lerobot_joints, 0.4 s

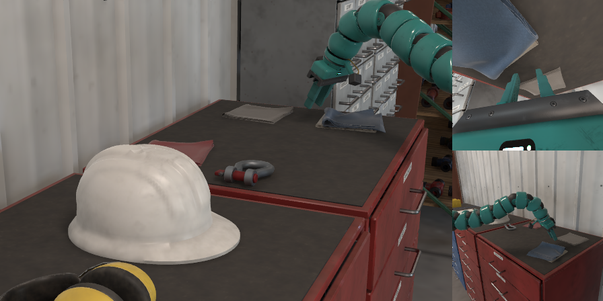R joints 104 28 -12 8 5 -30 -13, 197 -961 56, 19 -42 -89, 92 39 1, 34. Torso joints 872. Camera 1074 579 458, -36 -89 -29, -93 38 1
{"j1.pos": 103.6, "j2.pos": 28.2, "j3.pos": -11.6, "j4.pos": 7.9, "j5.pos": 4.6, "j6.pos": -30.0, "j7.pos": -12.5, "grip.pos": 31, "t1.pos": 871.7}

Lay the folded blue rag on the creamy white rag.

{"j1.pos": 106.2, "j2.pos": 27.7, "j3.pos": -8.4, "j4.pos": 8.9, "j5.pos": 4.1, "j6.pos": -31.0, "j7.pos": -11.3, "grip.pos": 27, "t1.pos": 871.8}
